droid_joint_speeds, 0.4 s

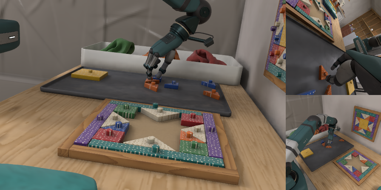R joints -24 68 49 104 153, 550 225 842, -21 20 -96, -70 -71 0, 11, tips 15 29 124, 15 65 125, 7 44 74. Torso joints 591. Base. Camera 586 -661 1033, -7 96 -28, 99 10 9

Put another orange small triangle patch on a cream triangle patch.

[-0.01, 0.08, -0.01, -0.07, 0.00, 0.89, 0.000, 0.000, 0.000, 0.000, 0.000, 0.000, 0.000, 0.000, 0.000, 0.000, 0.000, 0.000, 0.000]
